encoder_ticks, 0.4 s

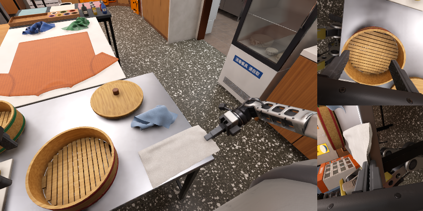R joints 6 59 -32 66 -47 83 -34, 312 -333 792, -2 90 -43, 1 -43 -90, 2. L joints 86 59 -84 125 90 -93 -23, 357 211 1002, 0 0 -100, 100 2 0, 80. Torso joints 450. Base. Head -24 48. Camera 112 -32 1322, 61 -27 -74, -41 -91 0
2115,2723,1680,2795,1509,2994,1666,2,3024,2714,1096,3465,3071,985,1788,80,450,0,0,2048,1775,2595

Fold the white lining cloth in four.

2078,2838,1695,2923,1486,2907,1735,0,3024,2714,1096,3465,3071,985,1788,80,450,0,0,2048,1775,2595
